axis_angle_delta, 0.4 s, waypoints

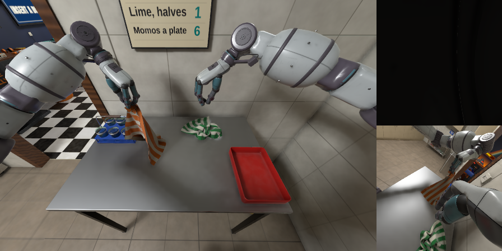R 657 -81 1197, 0 0 -100, -7 100 0, 0, tips 20 50 153, 30 75 156, 6 64 155. L 632 260 1198, -1 0 -100, 42 91 0, 0, tips 19 -46 154, 30 -62 155, 5 -60 154. Base. Head 0 43. Camera 168 0 1501, 73 0 -68, 0 -100 0

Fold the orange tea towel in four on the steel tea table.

right position: 0.0 -0.3 0.7; rotation: -0.03 -0.06 -1.00 2.5; thumb: 0.0 0.0 0.0; index: 0.0 -1.0 -0.1; middle: 0.0 0.0 0.0
left position: 1.4 -0.2 0.7; rotation: -0.02 -0.32 0.95 1.5; thumb: 0.7 -3.6 -1.5; index: -0.2 2.3 -1.1; middle: 0.2 1.0 -0.5
base: 0.0 0.0 0.0
